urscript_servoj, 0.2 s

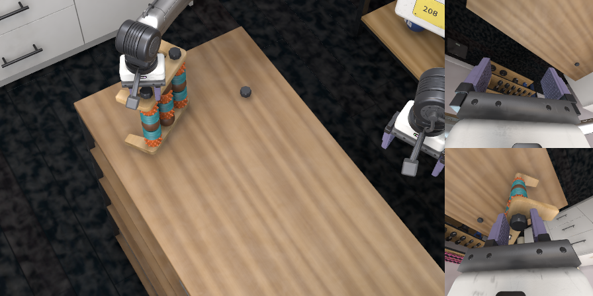R joints 78 54 -68 66 79 -98 152, 603 -496 222, 0 0 -100, 62 -79 0, 40. L joints 92 24 -65 96 95 -115 73, 508 89 385, 0 0 -100, 0 -100 0, 94. Torso joints 356. Camera 1292 206 1516, -44 -31 -85, -58 81 0
servoj([1.3624, 0.9457, -1.1897, 1.1558, 1.3725, -1.7156, 2.6469]) # right
rq_move(145) # right
servoj([1.6035, 0.4198, -1.1423, 1.6720, 1.6514, -2.0068, 1.2765]) # left
rq_move(0) # left
set_torso([0.356])

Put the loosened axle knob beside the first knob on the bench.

servoj([1.3618, 0.9462, -1.1893, 1.1569, 1.3726, -1.7157, 2.6475]) # right
rq_move(210) # right
